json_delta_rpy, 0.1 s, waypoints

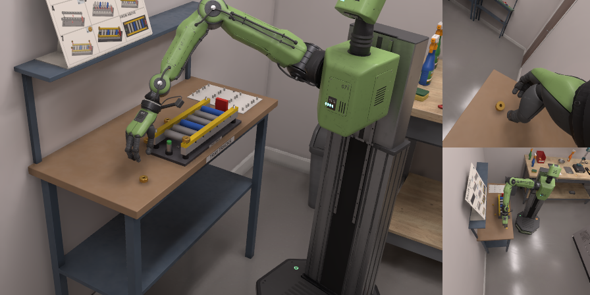R 557 -402 87, 2 4 -100, 99 15 3, 40, tips 15 19 124, 24 74 125, 6 74 125, -10 41 66. Base. Camera 1485 796 964, -64 -59 -49, -70 71 5

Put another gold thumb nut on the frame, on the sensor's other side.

{"arm": {"position": {"x": -0.2, "y": 0.3, "z": -19.8}, "rotation": {"roll": 0.6, "pitch": -0.5, "yaw": 0.4}, "thumb": {"thumb_x": 0.1, "thumb_y": -0.2, "thumb_z": 0.0}, "index": {"index_x": 0.9, "index_y": -0.8, "index_z": 0.0}, "middle": {"middle_x": 0.0, "middle_y": 0.1, "middle_z": 0.0}, "ring": {"ring_x": 0.0, "ring_y": 0.0, "ring_z": 0.1}}}
